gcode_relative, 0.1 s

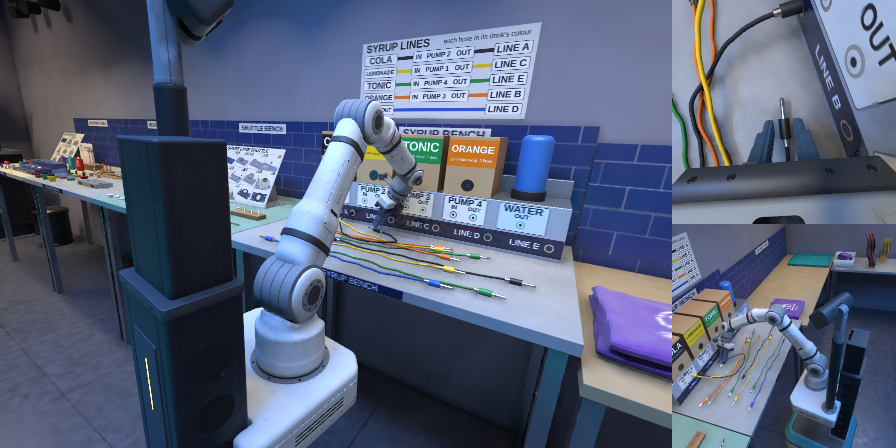R 642 189 39, 3 50 -86, 100 -6 0, 23. Base. Camera -331 -458 348, 72 64 -27, 67 -74 4

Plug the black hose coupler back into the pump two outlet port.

G91 G1 X0.2 Y0.3 Z-5.7 A0.2 B0.0 C0.6 S23.5
